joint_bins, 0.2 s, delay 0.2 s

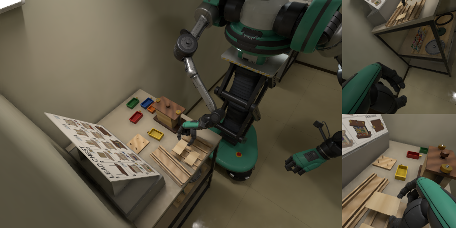R joints 78 -1 -121 69 -128 89 2, 515 -32 862, 50 4 -86, 7 -100 0, 25, tips 15 19 124, 15 74 125, 7 45 63, -10 43 56, -22 42 51. L joints -33 38 26 106 75 -61 -56, 306 409 844, 0 0 -100, -80 60 0, 13, tips 15 -33 124, 24 -61 125, 7 -61 125, -10 -40 66, -21 -39 60. Torso joints 365. Base. Camera 862 297 1672, -41 -48 -78, -67 74 -9

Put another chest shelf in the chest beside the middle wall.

130 132 128 142 127 133 136 27 129 128 128 128 128 128 128 128 128 128 128 128 128 128 128 128 128 128 128 128 128 128 35 128 128 128 128 128 128 128 128 128 128 128 128 128 128 128 128 128 128 128
